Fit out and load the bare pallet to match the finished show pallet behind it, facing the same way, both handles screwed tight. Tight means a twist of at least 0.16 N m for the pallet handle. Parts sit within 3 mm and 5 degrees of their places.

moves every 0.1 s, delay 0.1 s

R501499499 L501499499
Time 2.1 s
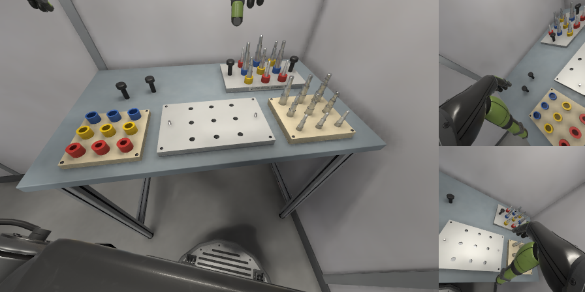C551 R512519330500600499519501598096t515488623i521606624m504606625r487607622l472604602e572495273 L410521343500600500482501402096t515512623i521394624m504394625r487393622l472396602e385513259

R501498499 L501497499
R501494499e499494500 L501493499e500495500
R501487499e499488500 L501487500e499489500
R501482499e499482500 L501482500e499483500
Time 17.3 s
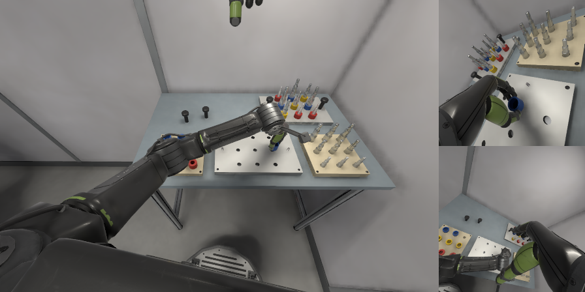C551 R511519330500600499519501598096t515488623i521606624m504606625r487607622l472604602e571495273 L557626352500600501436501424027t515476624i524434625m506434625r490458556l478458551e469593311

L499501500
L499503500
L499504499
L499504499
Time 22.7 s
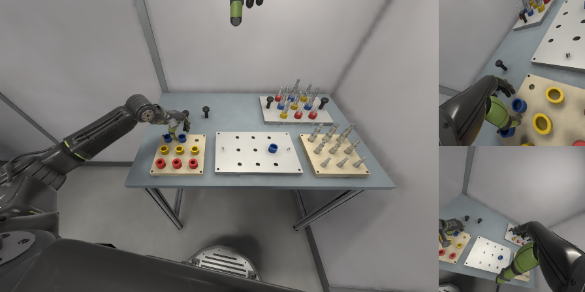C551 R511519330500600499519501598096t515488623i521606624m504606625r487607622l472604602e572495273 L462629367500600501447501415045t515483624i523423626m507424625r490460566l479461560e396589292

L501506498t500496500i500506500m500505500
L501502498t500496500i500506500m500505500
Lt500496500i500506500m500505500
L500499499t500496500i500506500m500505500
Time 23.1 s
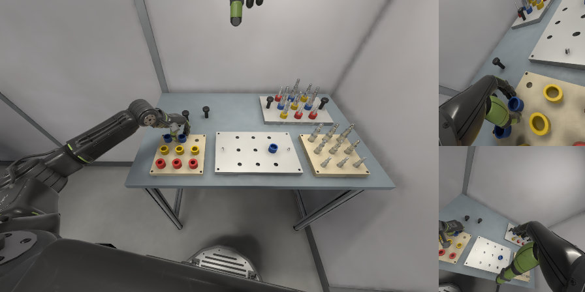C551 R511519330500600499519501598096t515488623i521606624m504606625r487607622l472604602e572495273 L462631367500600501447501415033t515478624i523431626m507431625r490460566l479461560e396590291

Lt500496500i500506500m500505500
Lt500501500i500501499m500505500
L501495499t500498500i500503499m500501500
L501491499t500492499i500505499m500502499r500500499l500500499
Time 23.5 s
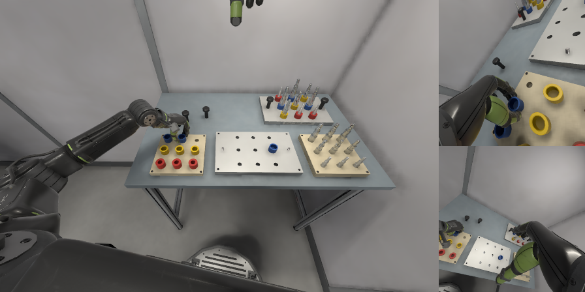C551 R511519330500600499519501598096t515488623i521606624m504606625r487607622l472604602e572495273 L462631367500600501447501415030t515479625i524434625m507435626r490460566l479461560e396590291

L502483499t501485497i499507499m500503498r500500497l500500497
L505477499t501483496i499508498m499506497l501500497
L515480499i499509497r500500497
L528488500500501500500t501484496i499510497m499507497r500500497l501499498
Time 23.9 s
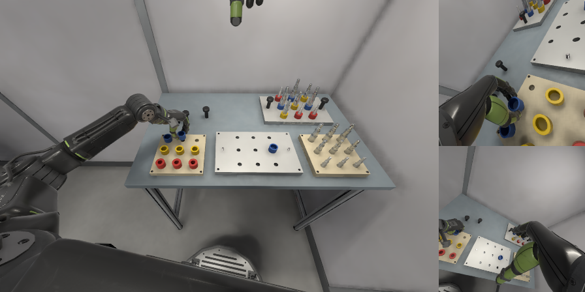C551 R511519330500600499519501598096t515488623i521606624m504606625r487607622l472604602e572495273 L464624367500600501447501415027t515476624i524434626m506434625r490460563l479461557e398588294

L541494501t502484496m500507498l500500498
L550497501500501501500r500500497l500500498
L555499501500502501500r500500497l500500498
L557499501500502500500
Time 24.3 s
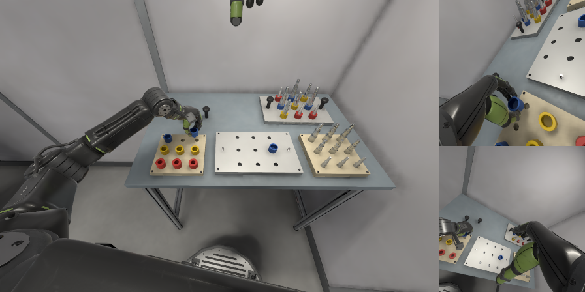C551 R511519330500600499519501598096t515488623i521606624m504606625r487607622l472604602e572495273 L482622367500600501446501416027t515476624i524434626m506435625r490460560l479460555e412592303

L556499501500502500500r500499498l500499498
L555499500501502500500
L556498501501502500500
L556499501500502500500r499499498l500499498e546496514
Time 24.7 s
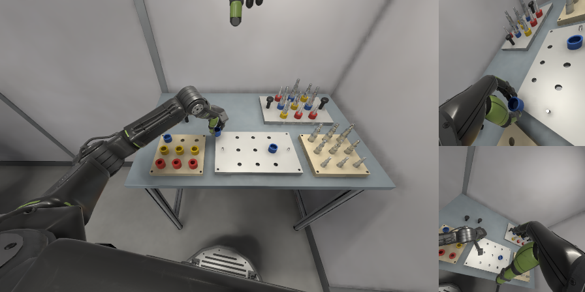C551 R511519330500600499519501598096t515488623i521606624m504606625r487607622l472604602e572495272 L506623368499600501443500418027t515476624i524434626m506435625r491460558l479459553e431594311

L556499501500502500500
L554498501501502499500
L549499501r500498499
L540500500
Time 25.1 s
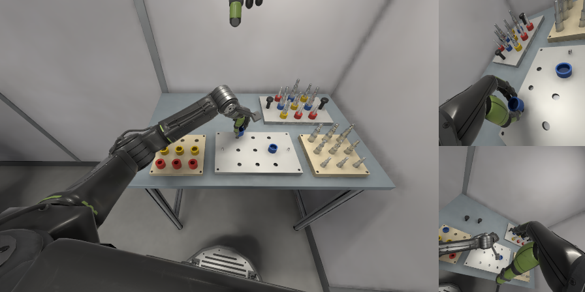C551 R511519330500600499519501598096t515488623i521606624m504606625r487607622l472604602e571495272 L530623369500600501441500420027t515476624i524434626m506435625r490459556l478459551e451591315

L526504499
L513507499
L504506500
L500502499
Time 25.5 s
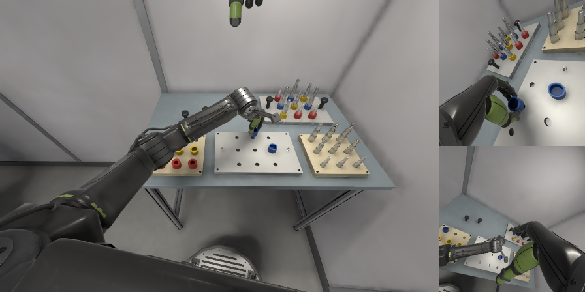C551 R511519330500600499519501598096t515488623i521606624m504606625r487607622l472604602e571495272 L540625370500600501441501420027t515476624i524434626m506435625r490457556l478458551e458591314

L499500499
hold
hold
hold
hold
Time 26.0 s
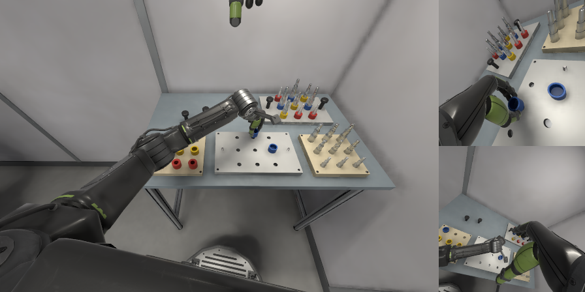C551 R511519330500600499519501598096t515488623i521606624m504606625r487607622l472604602e571495272 L539626370500600501441501420027t515476624i524434626m506435625r490457556l478458551e458591314

hold
L499499499
hold
L499499499
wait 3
L500500499
L500502499
L500503499
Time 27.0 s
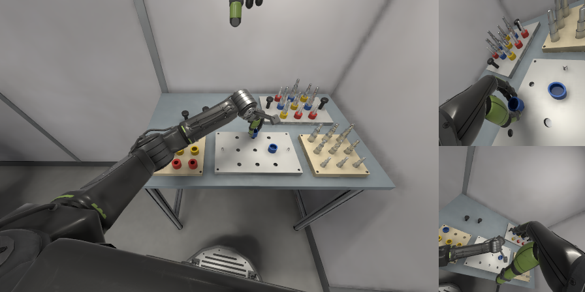C551 R511519330500600499519501598096t515488623i521606624m504606625r487607622l472604602e571495272 L539627370500600501441501420027t515476624i524434626m506435625r490457556l478458551e458592314

L500504499
L500504499
L500504499
L500504499
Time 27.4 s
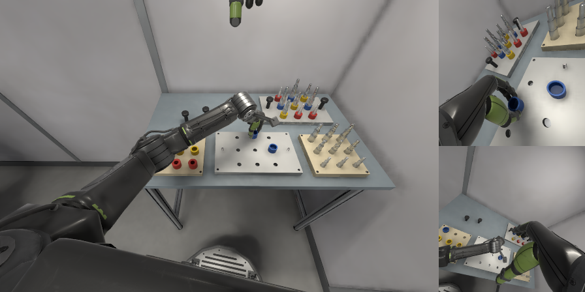C551 R511519330500600499519501598096t515488623i521606624m504606625r487607622l472604602e571495272 L539629370500600501441501420027t515476624i524434626m506435625r490457556l478458551e458593313

L500504499
L500503499
L500503499
L499502499t503484496i498510497
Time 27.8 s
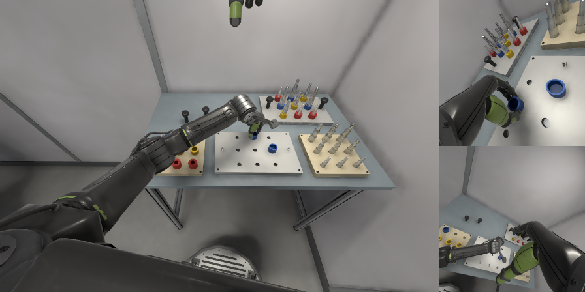C551 R511519330500600499519501598096t515488623i521606624m504606625r487607622l472604602e571495272 L539631370500600501441501420027t515477624i524434626m506435625r490457556l478458551e458593313

hold
hold
hold
L500500499t501492499i499505499m500503499
L500499499t499500500i501500500m500500501
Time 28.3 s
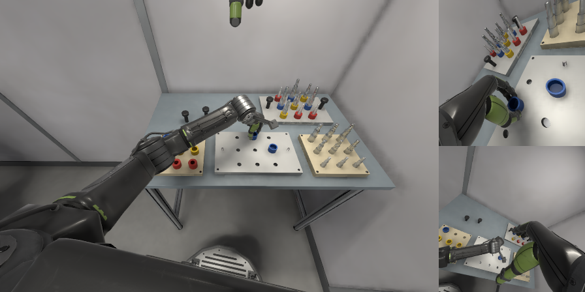C551 R511519330500600499519501598096t515488623i521606624m504606625r487607622l472604602e571495273 L539631370500600501441501420027t516477624i524434626m506435625r490457556l478458551e458594313

L500496498t500502500i500498500m500498500
L499491498t500504500i500496500m500496500
L498482499t500509499i500488499m500487499r500501502l500501501
L495477499t500511500i500486500m500486500r500503503l501503503
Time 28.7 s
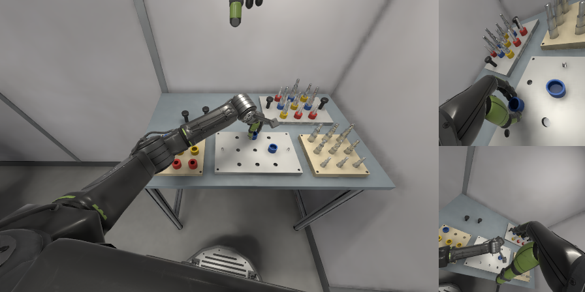C551 R511519330500600499519501598096t515488623i521606624m504606625r487607622l472604602e571495272 L539627369500600501441501420037t516482624i524429626m506430625r490457556l478459551e458592313

L484480499t500506500i500490500r500502506l501502505
L471486498m500496500r500501504e473497503
L457493498500499500500t499499500r500500503e461501500
L448497497r500500502l500499503
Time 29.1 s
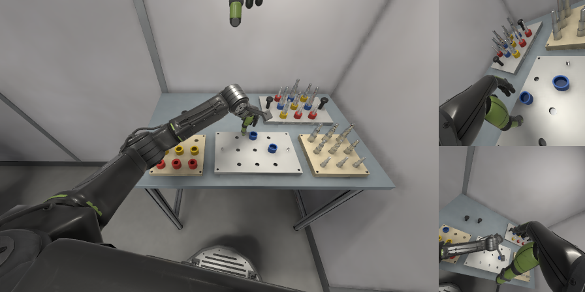C551 R511519330500600499519501598096t515488623i521606624m504606625r487607622l472604602e571495272 L527621369500600502441502419053t515488624i524419626m506420625r490460561l479461556e446591315

L445499497499498500500r500500502l500500504
L445499497499497500500r500500502
L445499497r500500502
L445499497500498501500r500500502
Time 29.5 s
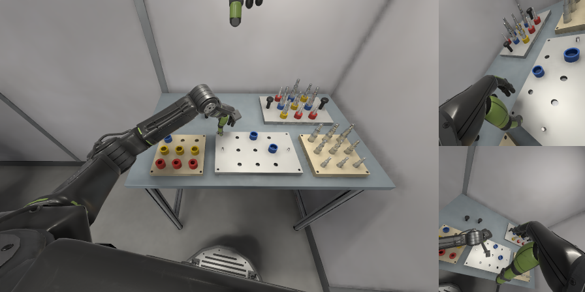C551 R511519330500600499519501598096t515488623i521606624m504606625r487607622l472604602e572495272 L503621368500600501444501417053t515487624i524419626m506420625r490460564l479461559e426593310

L446499497500497501500r500500502
L446499497500496500500e458493481
L445499498499497500500e459490480
L445499498499497500500e461489478
